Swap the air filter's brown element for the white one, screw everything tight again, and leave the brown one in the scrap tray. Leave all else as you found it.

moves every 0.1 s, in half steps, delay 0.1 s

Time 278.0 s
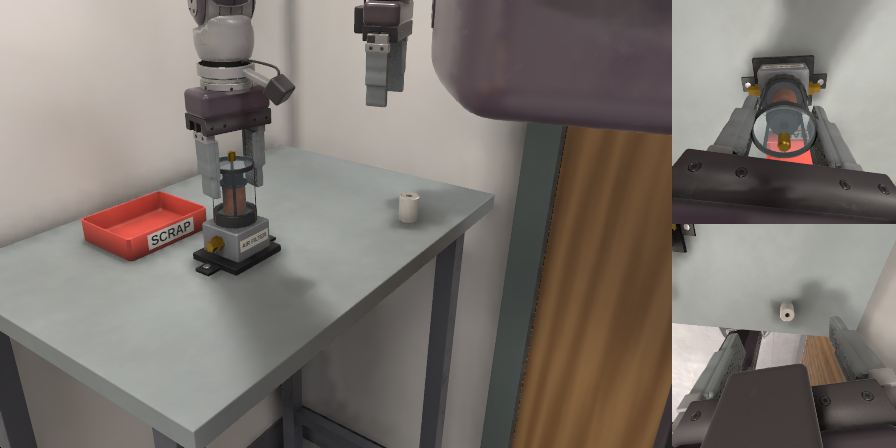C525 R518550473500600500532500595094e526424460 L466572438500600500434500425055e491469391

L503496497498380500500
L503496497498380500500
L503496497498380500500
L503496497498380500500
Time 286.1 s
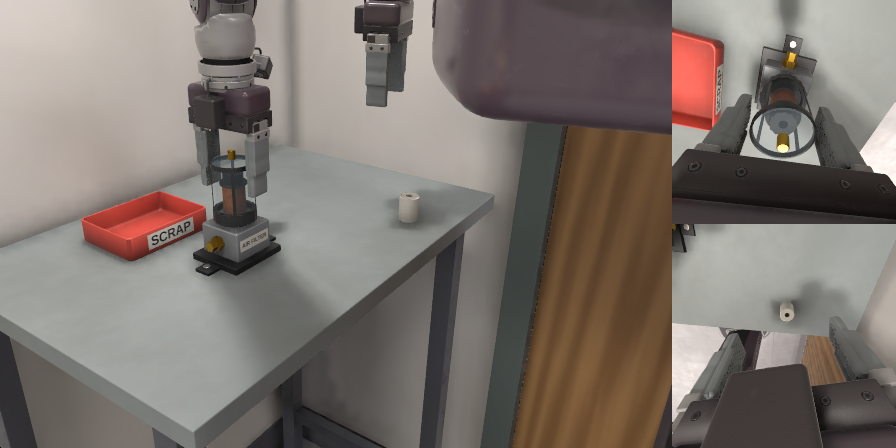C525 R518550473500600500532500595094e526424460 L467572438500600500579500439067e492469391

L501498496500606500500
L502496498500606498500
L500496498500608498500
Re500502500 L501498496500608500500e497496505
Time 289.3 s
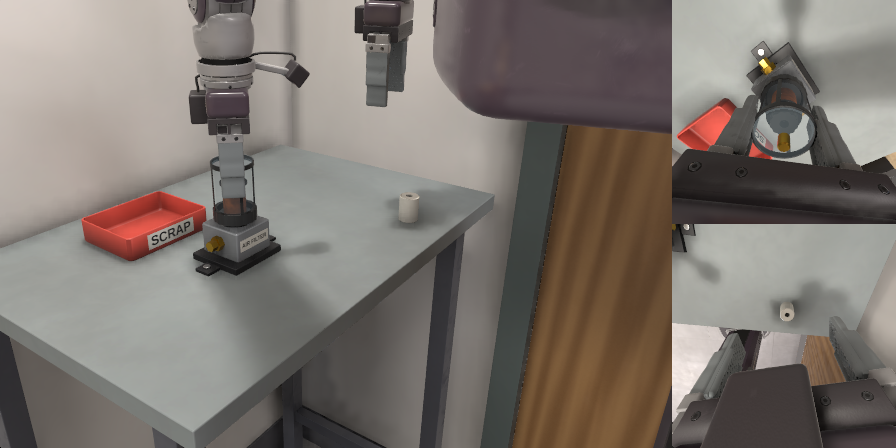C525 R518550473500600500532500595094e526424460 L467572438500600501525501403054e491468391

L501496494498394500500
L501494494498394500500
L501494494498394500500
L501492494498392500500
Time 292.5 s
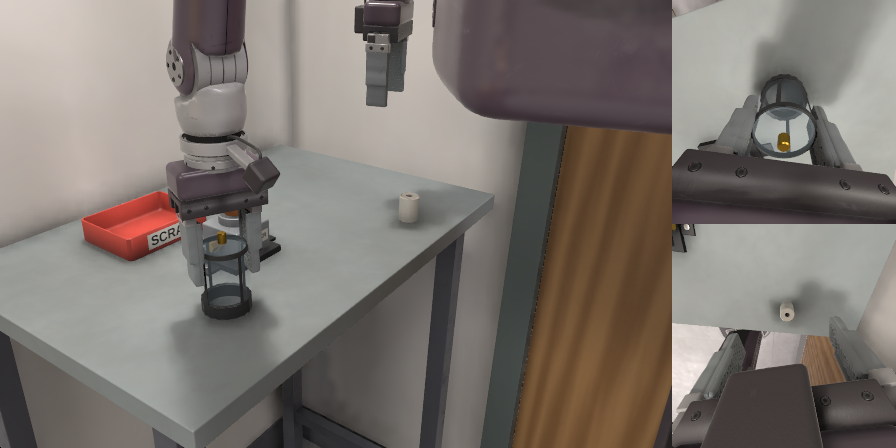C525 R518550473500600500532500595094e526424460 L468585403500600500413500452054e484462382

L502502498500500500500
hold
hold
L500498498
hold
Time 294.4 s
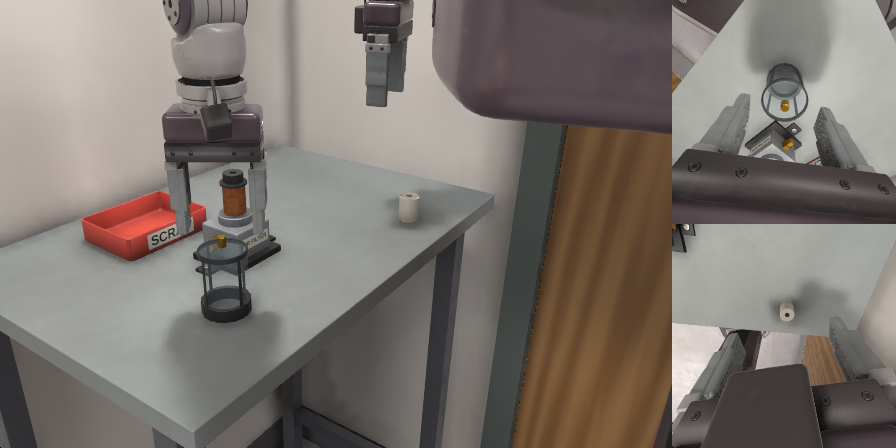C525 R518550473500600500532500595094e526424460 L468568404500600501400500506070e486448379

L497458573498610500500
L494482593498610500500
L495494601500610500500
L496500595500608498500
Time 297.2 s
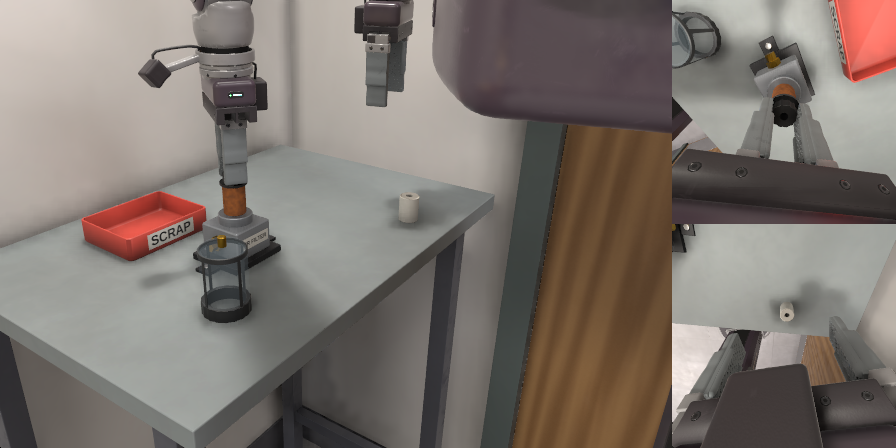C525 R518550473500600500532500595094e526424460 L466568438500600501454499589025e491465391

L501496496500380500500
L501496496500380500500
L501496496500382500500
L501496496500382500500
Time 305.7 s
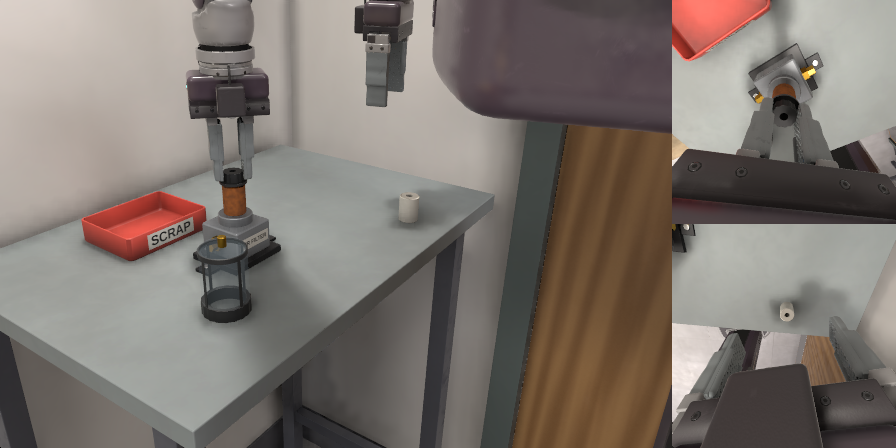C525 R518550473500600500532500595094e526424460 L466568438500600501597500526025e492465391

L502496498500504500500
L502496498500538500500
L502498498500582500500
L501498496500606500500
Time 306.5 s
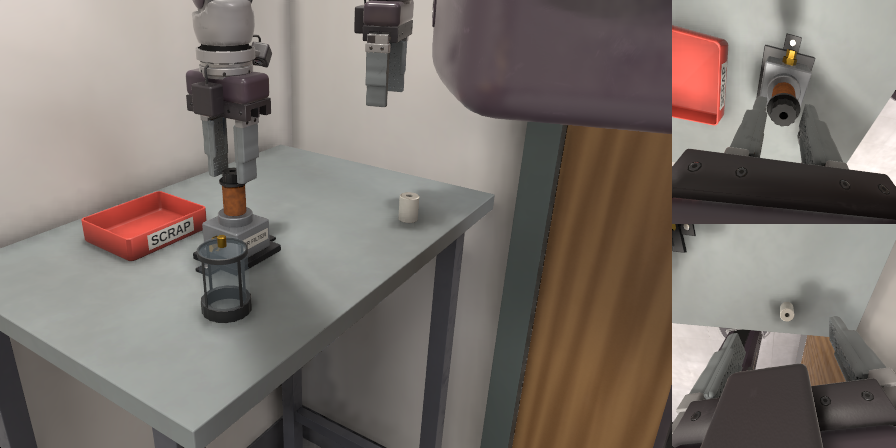C525 R518550473500600500532500595094e526424460 L466568437500600500579500438037e492465391

L500498498500612498500
L501498496500612498500
L501498496500612500500
L501498496500612500500
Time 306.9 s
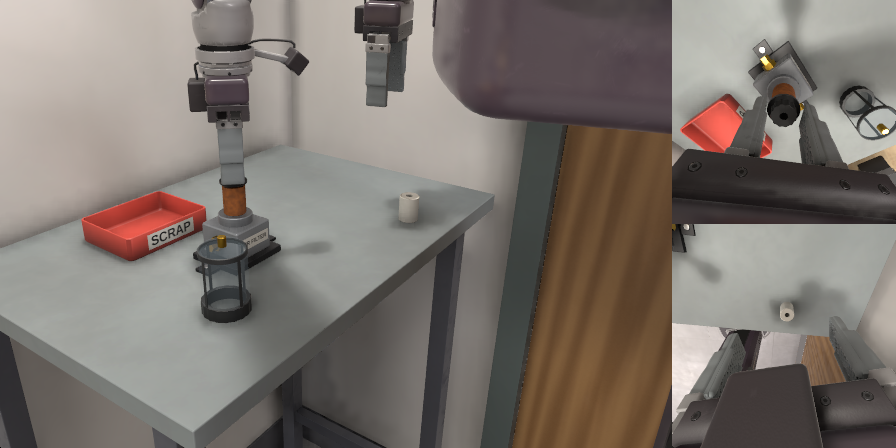C525 R518550473500600500532500595094e526424460 L466568437500600500507500400037e492465390

L502498498500614500500
L502498498500614500500
L502498498500612500500
L501498496500612500500
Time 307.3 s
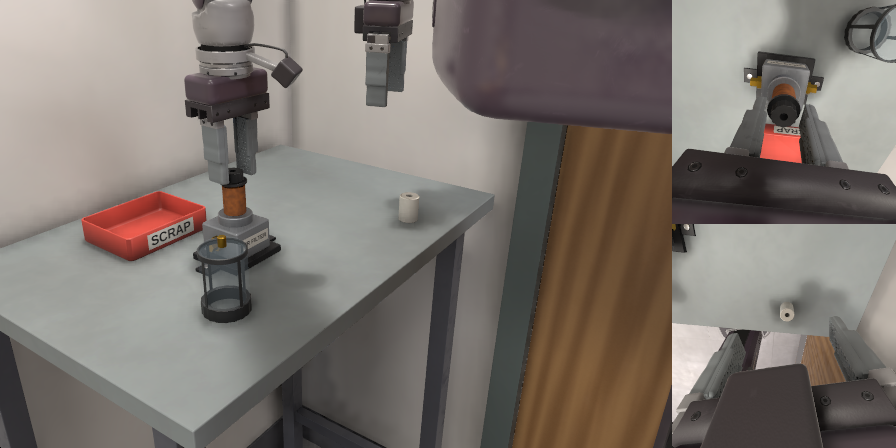C525 R518550473500600500532500595094e526424460 L467568437500600500430500429037e492465391

L501498496500614500500
L501498496500614500500
L500498498500614500500
L500496498500614500500
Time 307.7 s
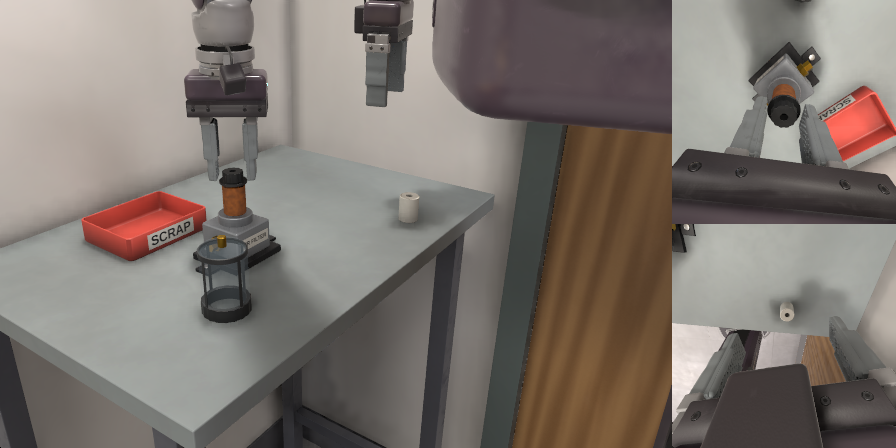C525 R518550473500600500532500595094e526424460 L466568437500600500400500504037e492465391

L502496498500612500500
L503498497500612500500
L501498496500610500500
L501498496500576500500
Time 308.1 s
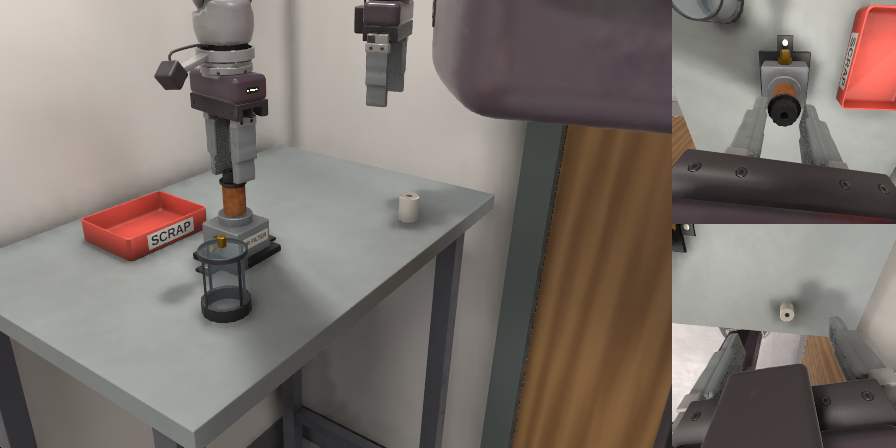C525 R518550473500600500532500595094e526424460 L467568437500600500436500577037e492465391

L500498498502532500500
hold
hold
L503498497500498500463
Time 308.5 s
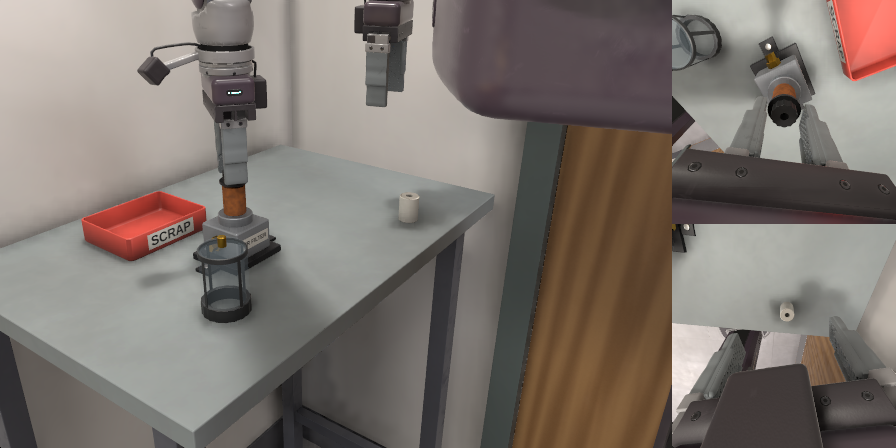C525 R518550473500600500532500595094e526424460 L466568437500600500466500594037e492465390

hold
hold
hold
L503498497500498500500
L503498497500462500500
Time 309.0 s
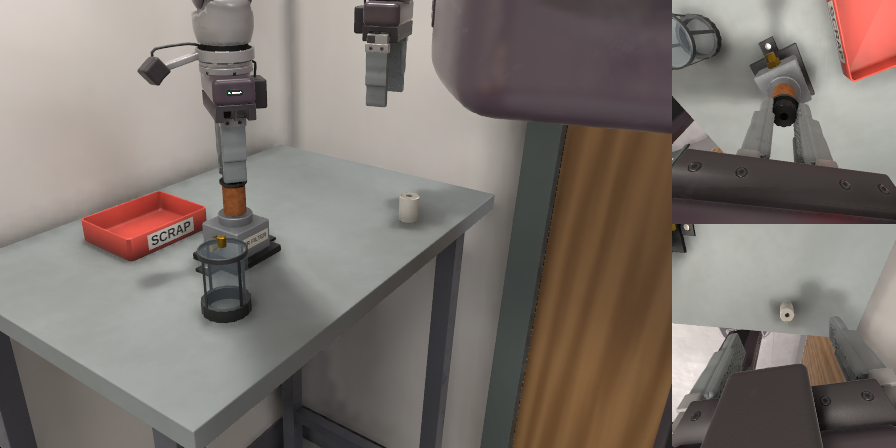C525 R518550473500600500532500595094e526424460 L466568437500600501465499594025e492465390

L503498497498418500500
L503498497498392500500
L503498497500388500500
L503498497500386500500
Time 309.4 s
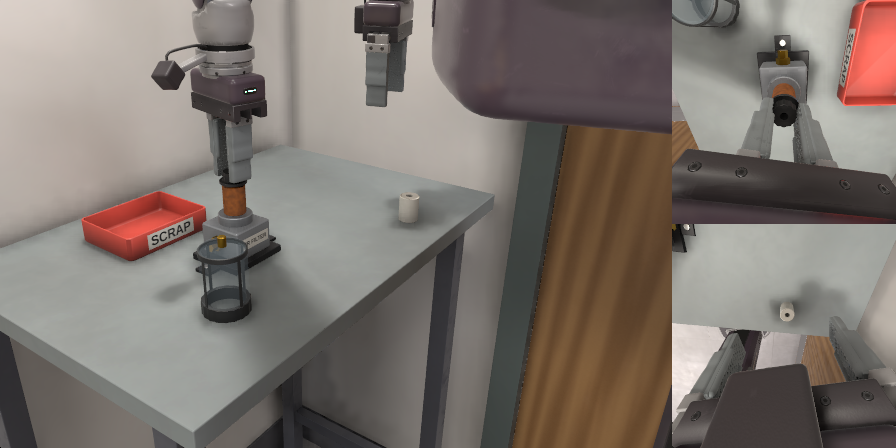C525 R518550473500600500532500595094e526424460 L466568437500600500425499566025e492465391

L503498497500388500500
L503498497500388500500
L503498497500388500500
L503498497500388500500
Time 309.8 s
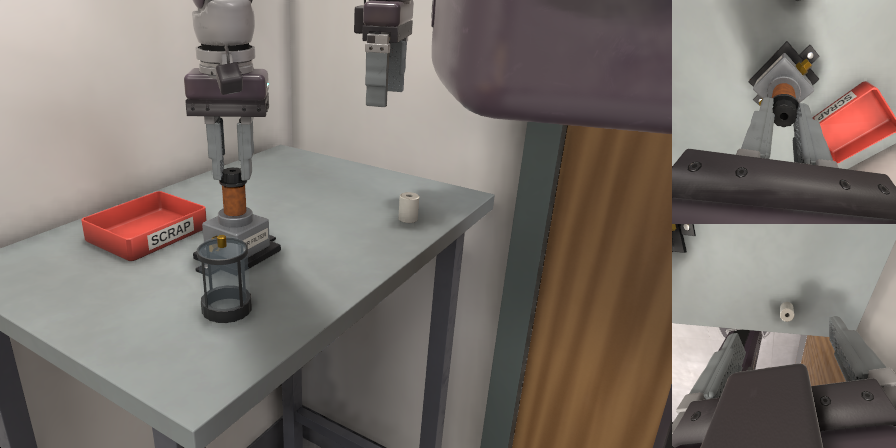C525 R518550473500600500532500595094e526424460 L466568437500600500401500488025e492465391

L503498497500386500500
L503498497500386500500
L503498497500386500500
L503498497500388500500
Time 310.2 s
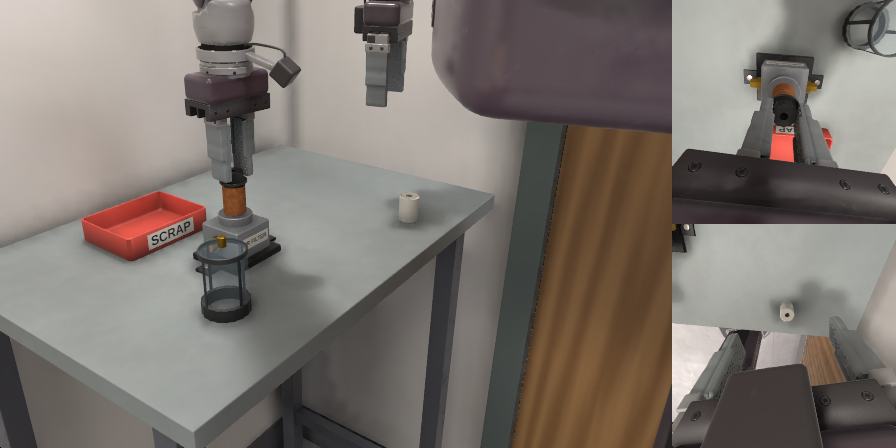C525 R518550473500600500532500595094e526424460 L467568437500600500443500418025e492465391

L503498497500388500500
L503498497500386500500
L503498497500386500500
L503498497500388500500
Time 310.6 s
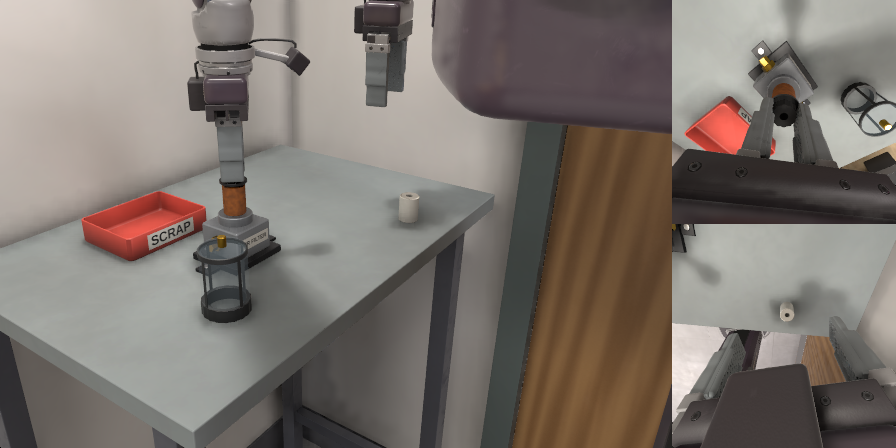C525 R518550473500600500532500595094e526424460 L467568438500600500523500403025e492465390

L503498497500388500500
L503498497500388500500
L503498497500386500500
L503498497500386502500
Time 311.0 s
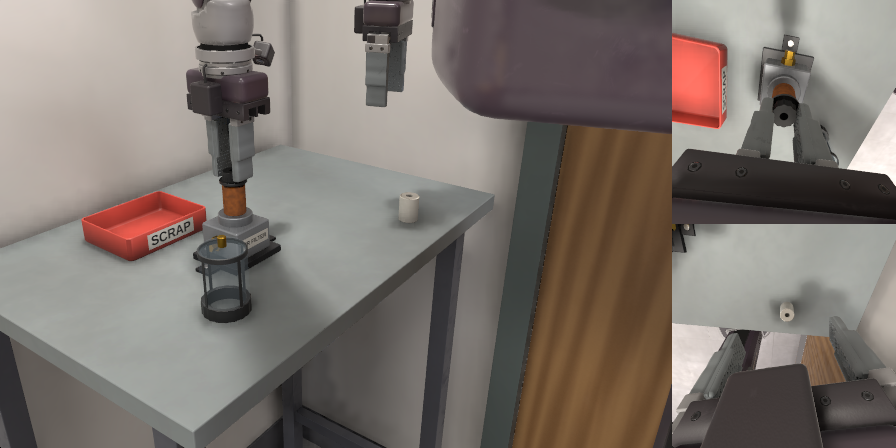C525 R518550473500600500532500595094e526424460 L466568438500600501588500452025e492465390

L503498497498390500500
L503498497500426500500
L503498497500468500500
hold
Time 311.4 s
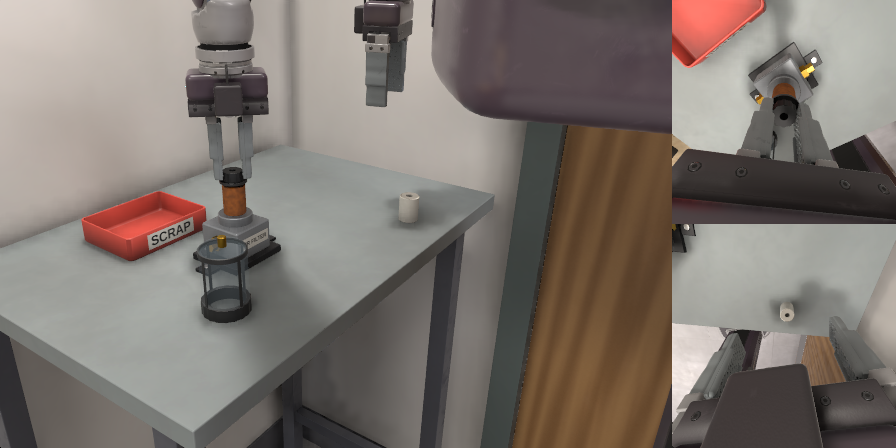C525 R518550473500600500532500595094e526424460 L466568438500600500597500523025e492465390

hold
L503498497500502500512
hold
hold
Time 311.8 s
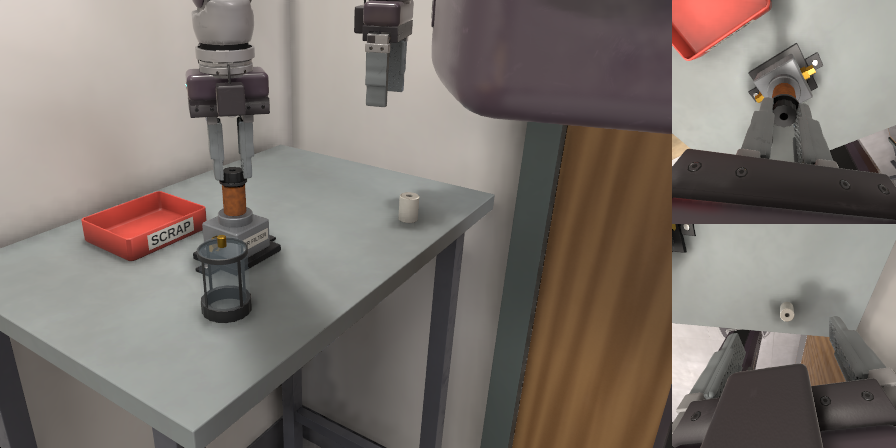C525 R518550473500600500532500595094e526424460 L467568437500600500597500526033e492465390

L500498498500500500500
L500498498500502500500
L500498498500538500500
L501498496500582500500
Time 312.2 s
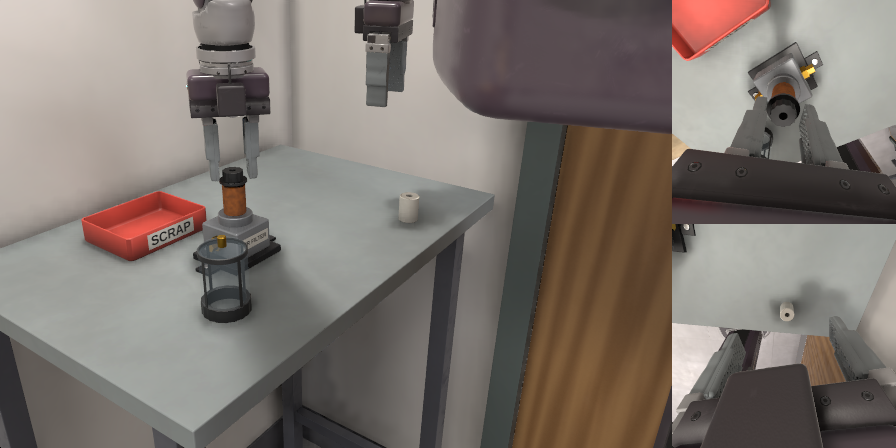C525 R518550473500600500532500595094e526424460 L467568437500600500597500525037e492465391

L501498496500608500500
L501498496500612500500
L502498498500614498500
L502498498500614498500
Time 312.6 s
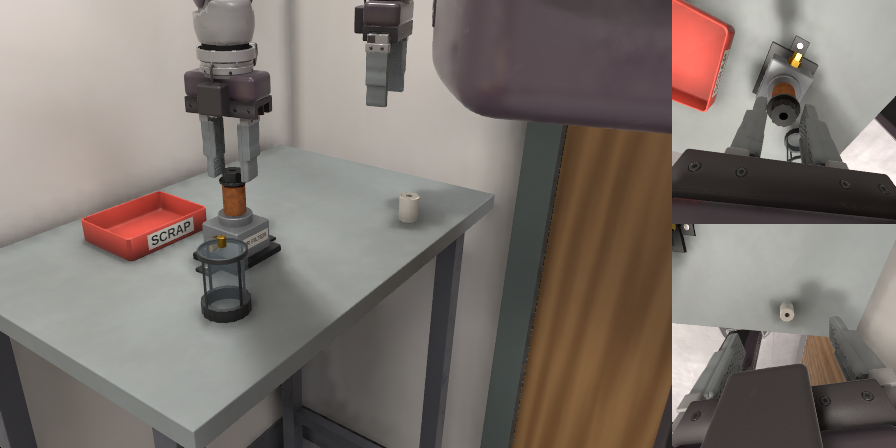C525 R518550473500600500532500595094e526424460 L467568437500600500590500457037e492465391

L500498498500614500500
L501498496500612500500
L501498496500612498500
L501496496500612498500
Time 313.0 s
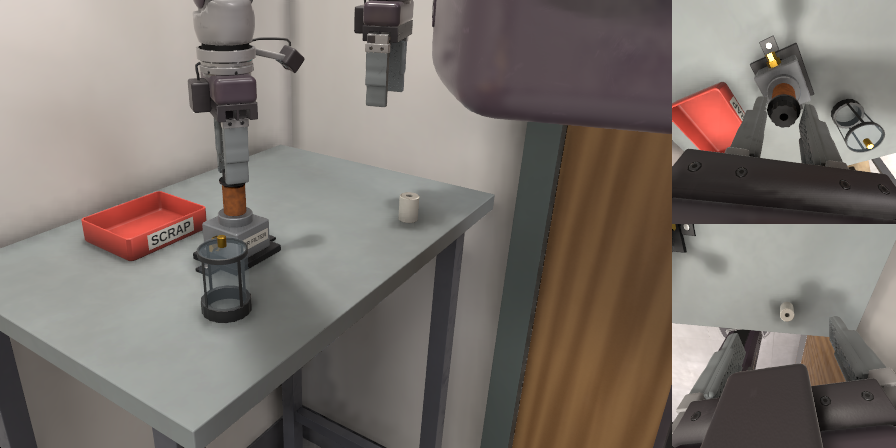C525 R518550473500600500532500595094e526424460 L467568438500600500527500404037e492465391

L503498497500612500500
L502498498500612500500
L500498498500612500500
L500498498500614500500
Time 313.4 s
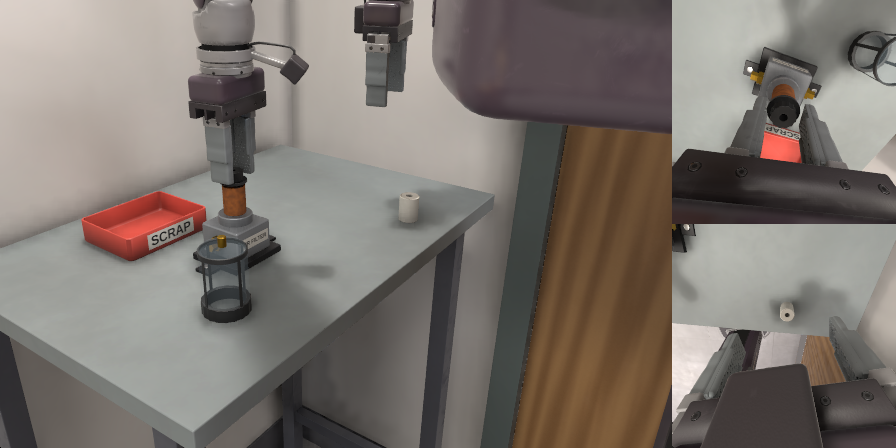C525 R518550473500600500532500595094e526424460 L467568437500600500447500415037e492465391

L501498496500612500500
L503498497500614500500
L503498497500614500500
L500498498500614500500
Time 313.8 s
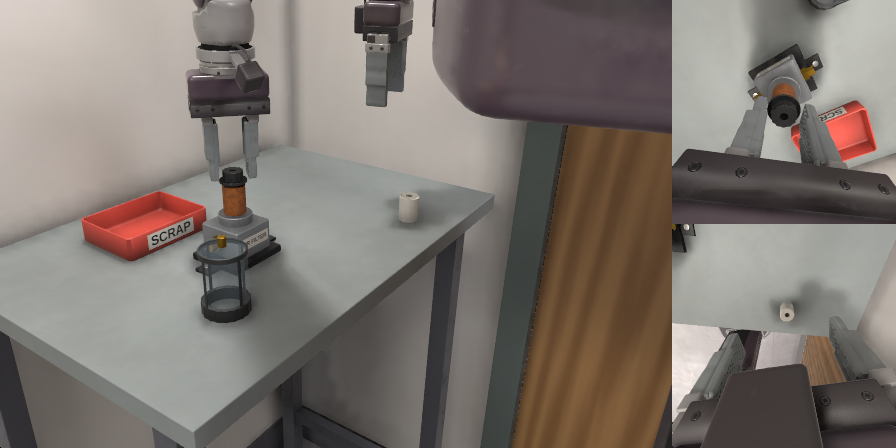C525 R518550473500600500532500595094e526424460 L467568437500600500402500483037e492465390

L500498498500614500500
L501498496500612500500
L503498497500612500500
L500498498500608500500
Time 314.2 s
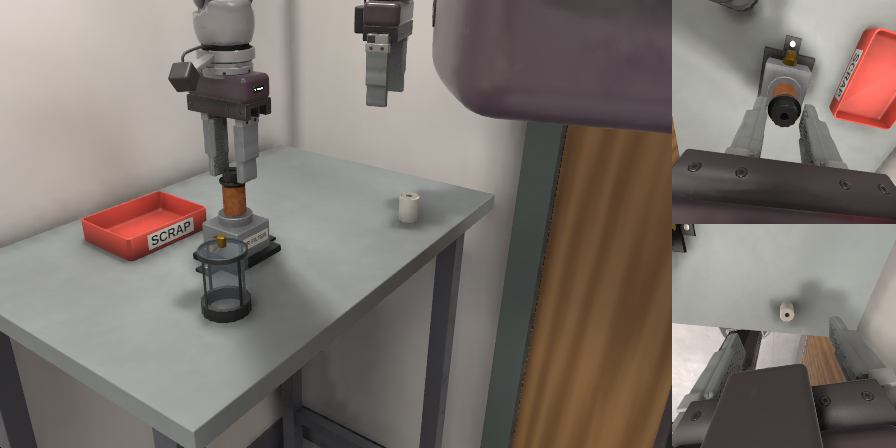C525 R518550473500600500532500595094e526424460 L467568437500600500422500562037e492465390

L500498498500574500500
L501498496500532500500
hold
hold
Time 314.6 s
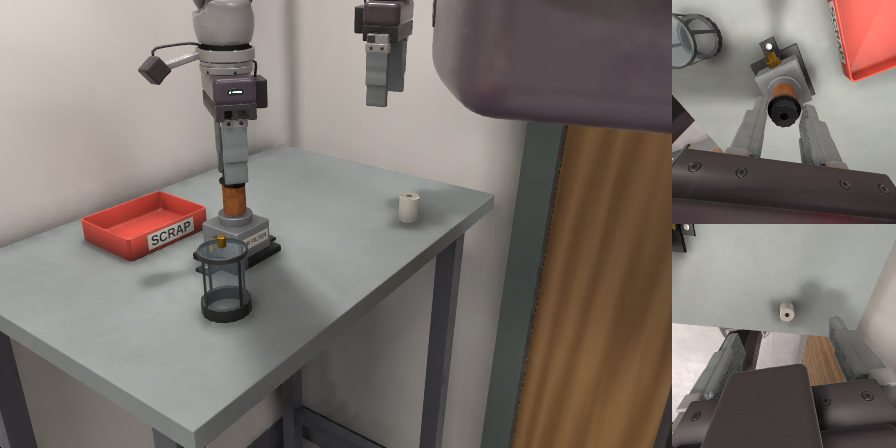C525 R518550473500600500532500595094e526424460 L467568437500600500466500594037e492465391

L502496498500498500463
hold
hold
hold
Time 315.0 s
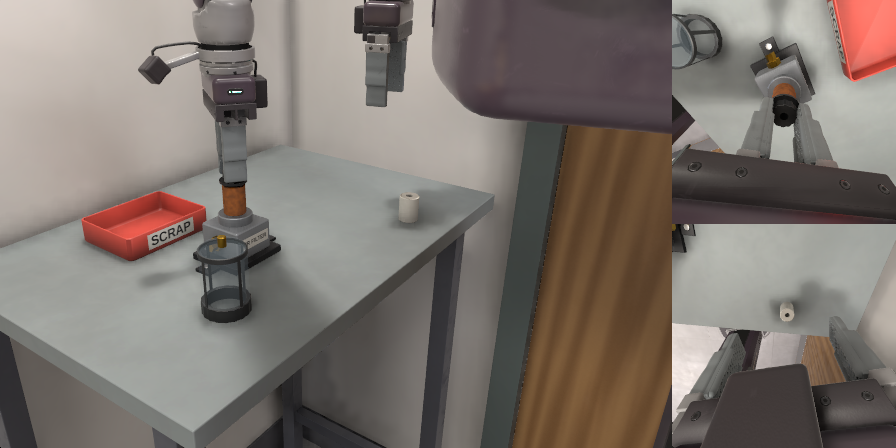C525 R518550473500600500532500595094e526424460 L466568438500600500465500594025e492465391

L503498497500498500500
L503498497500462500500
L503496497500418500500
L503496497500392500500
L503496497500388500500
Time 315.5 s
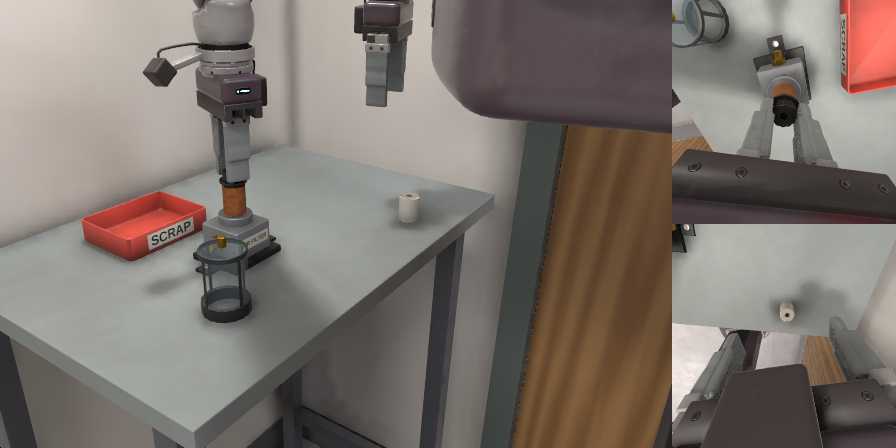C525 R518550473500600500532500595094e526424460 L466568438500600500440500580025e492465391

L503496497500388500500
L503496497500388500500
L503496497500388502500
L503496497500386502500
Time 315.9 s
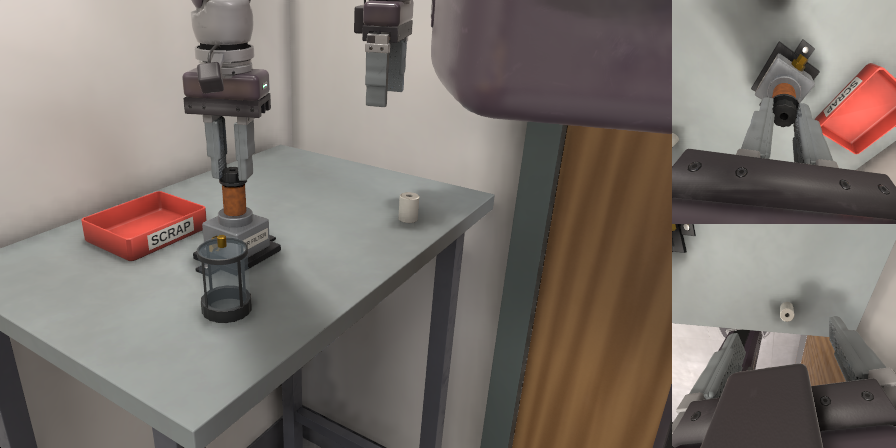C525 R518550473500600500532500595094e526424460 L466568438500600500400500509025e492465390

L503496497500386502500
L503496497500386500500
L503496497500386500500
L503496497500386502500
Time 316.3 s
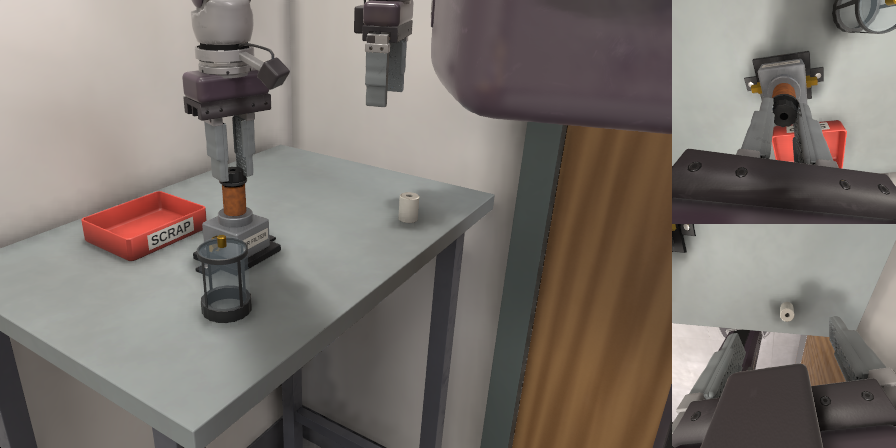C525 R518550473500600500532500595094e526424460 L466568438500600500427500432025e492465390

L503496497500386502500
L503496497500386500500
L503496497500386500500
L503496497500388500500
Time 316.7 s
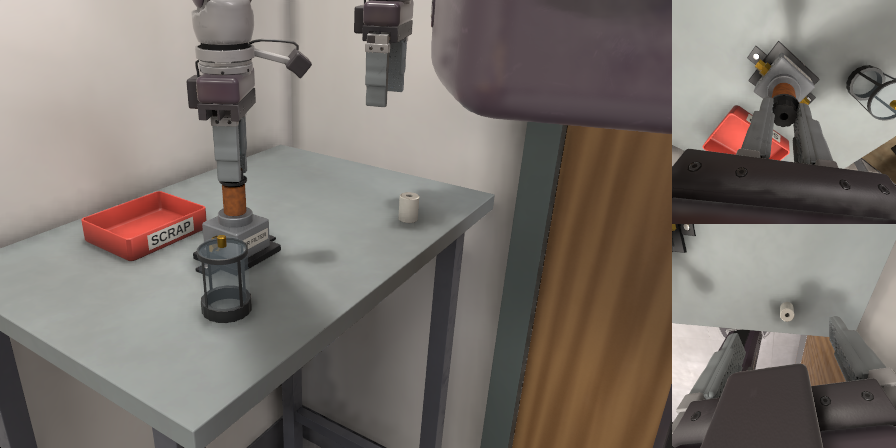C525 R518550473500600500532500595094e526424460 L466567438500600500502500400025e492465390

L503496497500388500500
L503494497500386500500
L503494497500388500500
L503492497500388500500
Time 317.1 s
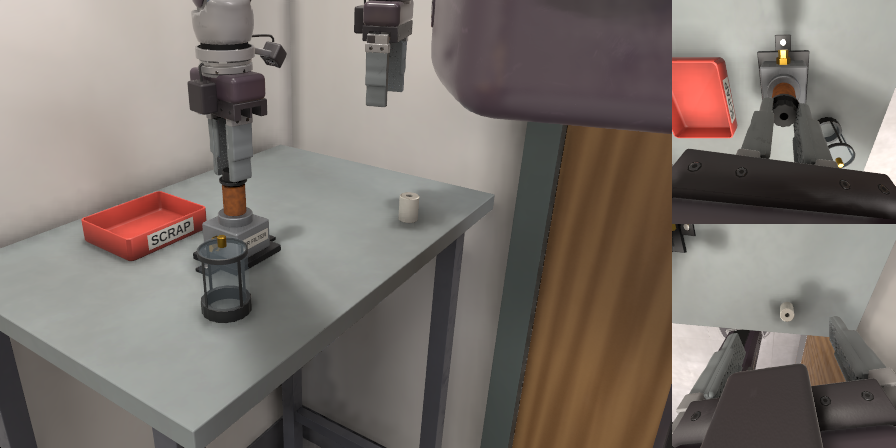C525 R518550473500600500532500595094e526424460 L466567438500600500576500435025e492465390

L503490497500386500500
L501492496500392500500
L500496498500424500500
L500498498500470500500
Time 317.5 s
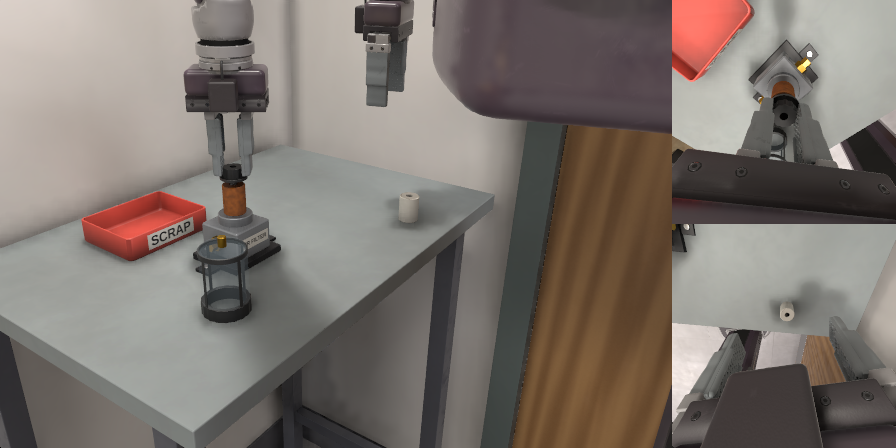C525 R518550473500600500532500595094e526424460 L467566437500600500599500512025e492464390

hold
hold
R479504481500500500460 L501472496500500502500
R455510464500500500460e480506489 L498448489500498502500e498450498
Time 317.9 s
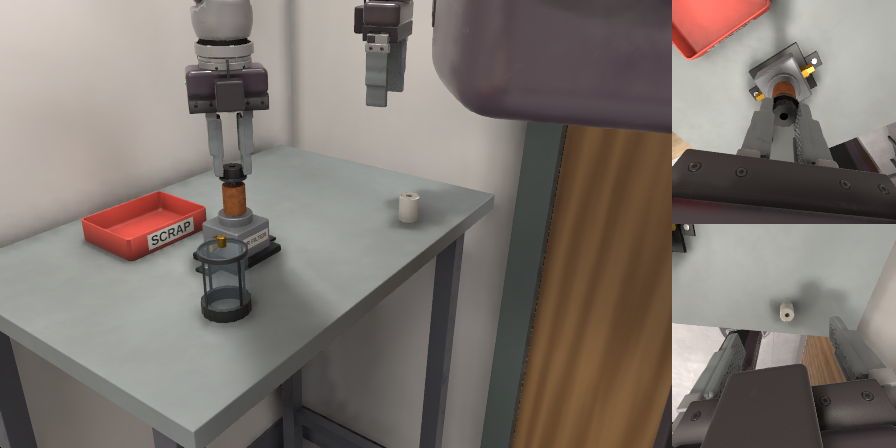C525 R518550473500600500532500595094e526424460 L466566437500600500597499525025e492464390

R428516446500500500460e436518466 L489448465500494500500e498462500
R408520431502500500488e456512476 L477462436500488498500e482442471
R396524422e417528439 L465478406500482498500e484462480
R392524421e453516463 L459490387498478500500e463450453
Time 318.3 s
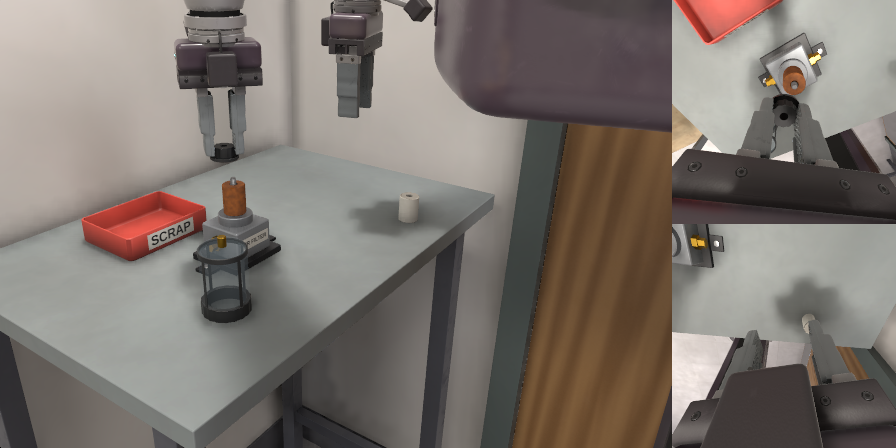C525 R504554463500600499532501595052e514428453 L464557431500600501595500530025e490453386

R394522424500500500500 L458498381500476500500
R398524423 L460496383500474500500
R410520432 L465498396498476500500
R424518443 L470498412498478500500
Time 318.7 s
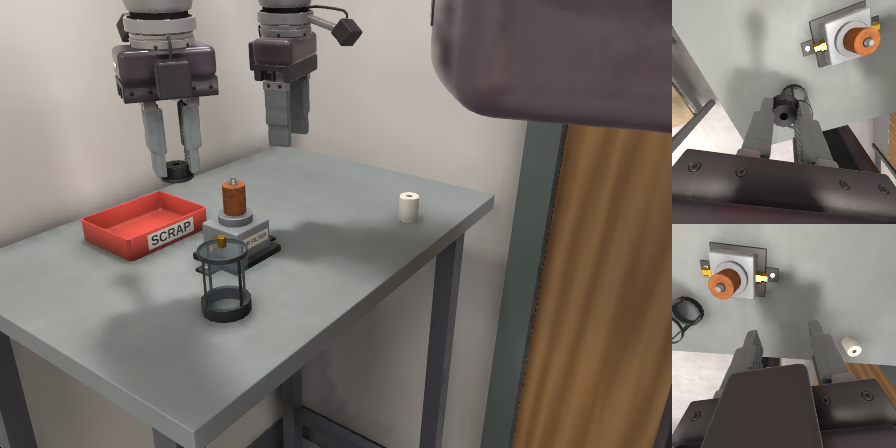C525 R481559447501600500532499595052e498435439 L455556408500600501589499546025e482443376

R442512457 L477498434498482502500
R458508468 L483498453498488502500
R479504483 L493500474
hold
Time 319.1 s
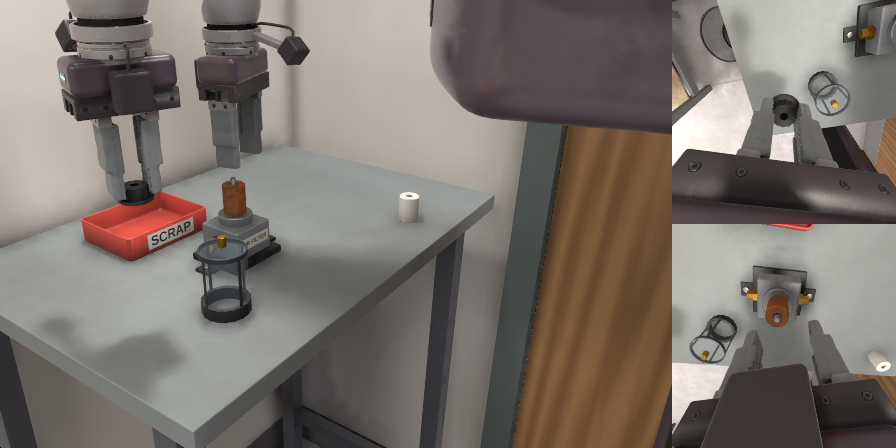C525 R468562438501600500532500595052e492440431 L449556393500600501582500557025e477440368

L502498498
hold
hold
L500498498500498500500
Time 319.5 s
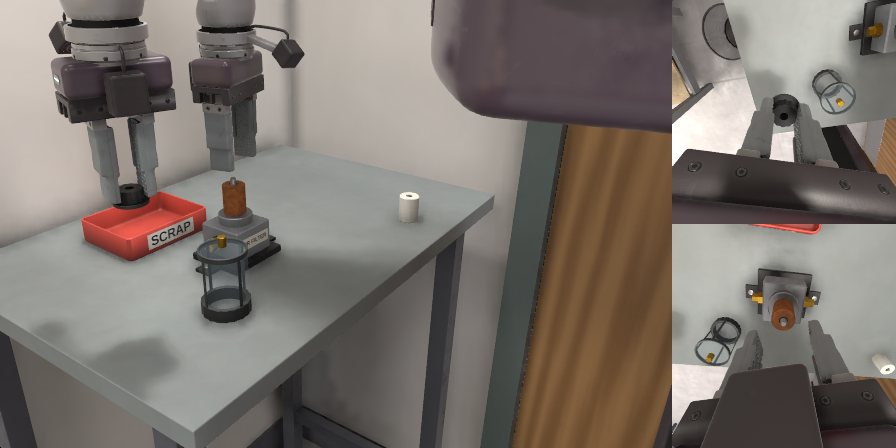C525 R467563437500600500532500595052e491440430 L449556392500600500582500558025e477440367

R498514498
R496544499
R498560502
R500558500
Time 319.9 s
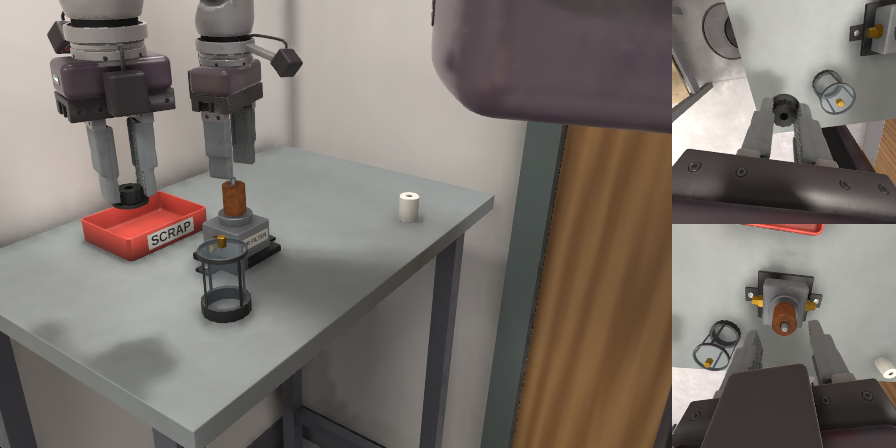C525 R466567437500600500532500595052e490445431 L448556392500600500581500558025e477440367

R502540498
R502518498
hold
hold
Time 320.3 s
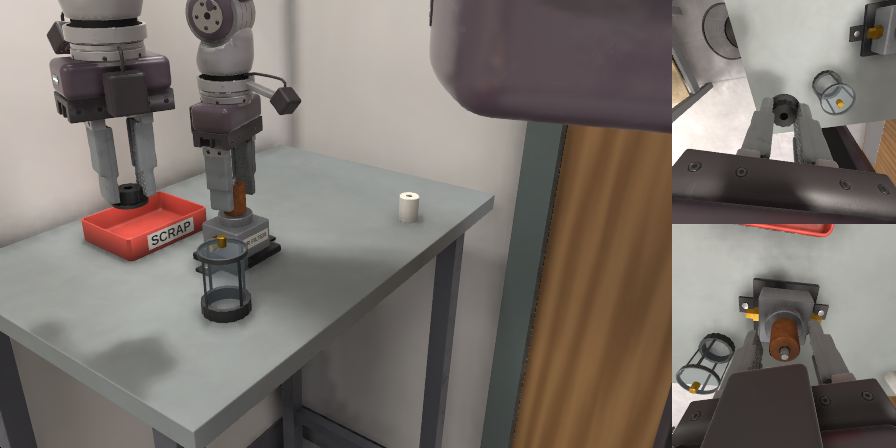C525 R466576438500600500532500595052e487453431 L448556392500600500581500558025e477440367

hold
R500498498500500500472
hold
R502498498
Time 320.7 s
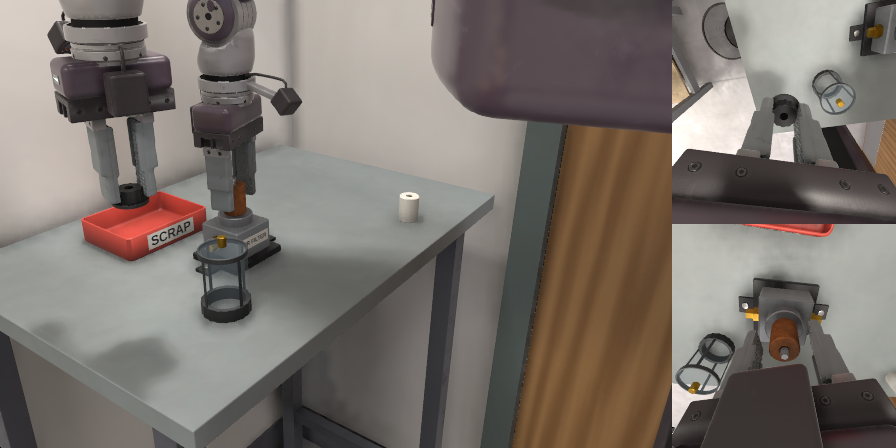C525 R466576438500600500532500595052e487453431 L448556392500600500581500558025e477440367

hold
hold
hold
R500484498
R500460498
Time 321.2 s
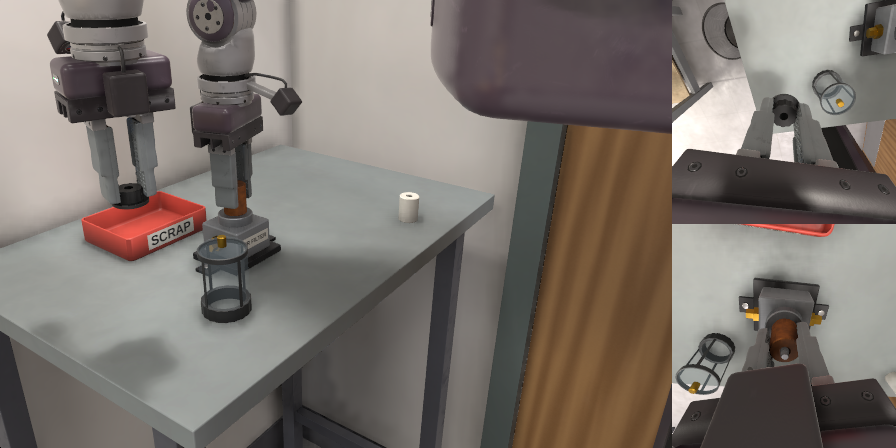C525 R466576438500600500532500595029e487453431 L448556392500600500581500558025e477440367

R500436500
R502420500
R489426504
R464448513
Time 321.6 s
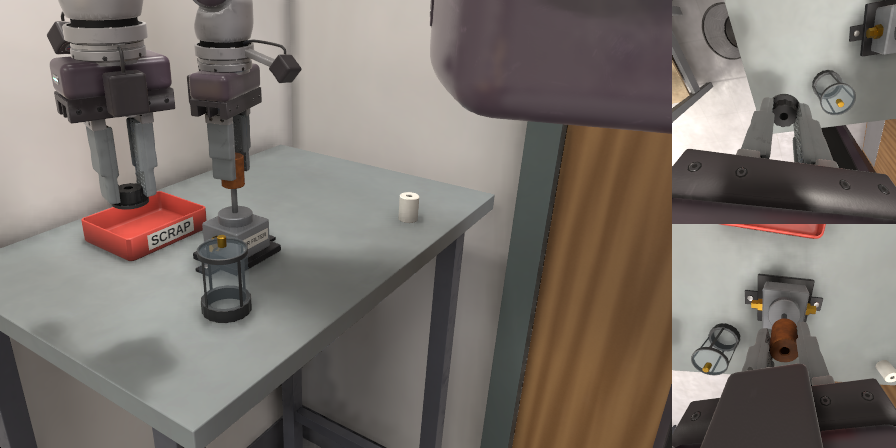C525 R466564438499600500532500595029e491442431 L448556392500600500581500558025e477440367

R435476527
R412502538 L500500500
R400520544
R400534544
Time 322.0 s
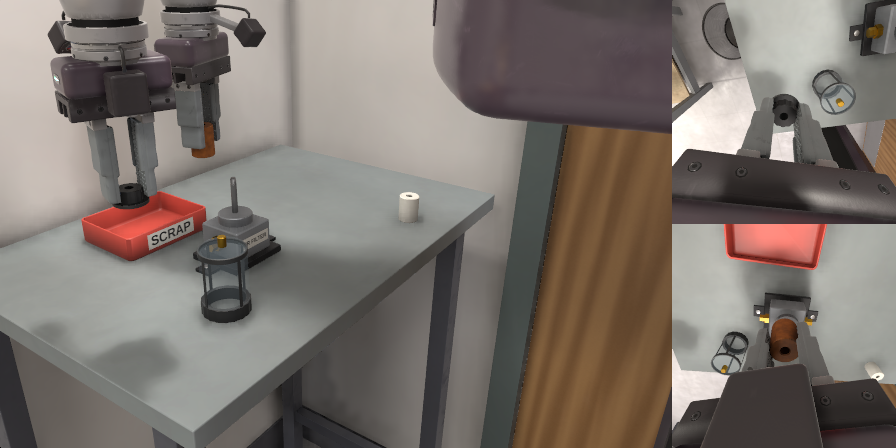C525 R453558443501600499532500595029e489443432 L448556392500600500581500558025e477440367

R421548534
R451562520
R477562509
R493552503
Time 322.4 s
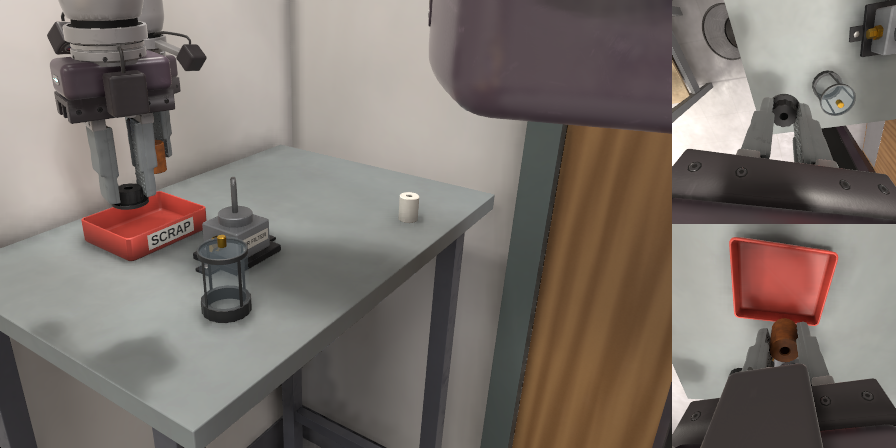C525 R436568451502600499532500595029e484462436 L448556392500600500581500558025e477440367

R498532500
R500514498
hold
hold
